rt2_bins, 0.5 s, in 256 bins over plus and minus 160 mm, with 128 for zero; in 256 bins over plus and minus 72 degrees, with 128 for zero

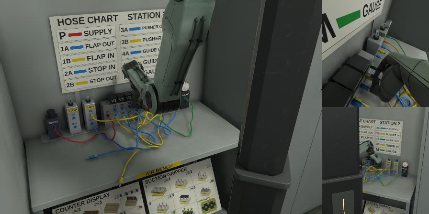R 434 -487 86, 38 0 -92, -67 -69 -28, 0, tips 22 44 128, 24 68 131, 8 54 76, -14 52 67. Base. Camera -57 642 733, 28 -84 -46, -95 -32 0

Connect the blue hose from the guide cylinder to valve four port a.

0 139 119 129 128 128 128 255 128 128 128 128 128 128 128 128 128 128 128 128 128 128 128
